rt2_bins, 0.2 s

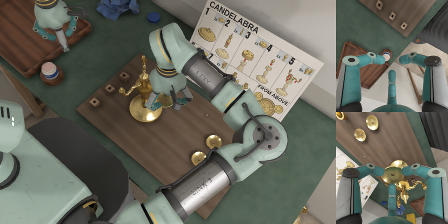R 434 -45 231, -1 -1 -100, -40 91 0, 43, tips 0 -27 133, 26 16 133, -26 16 133. L 370 305 271, 0 0 -100, -43 -90 0, 35, tips 0 25 132, 22 -12 132, -22 -12 132. Base. Camera 73 -321 1011, 38 28 -88, 64 -77 3

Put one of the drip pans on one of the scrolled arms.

0 147 164 140 128 128 119 205 128 128 128 128 128 128 128 128 128 128 128 128 128 128 128 193 128 128 128 128 128 128 128 128 128 128 128 128
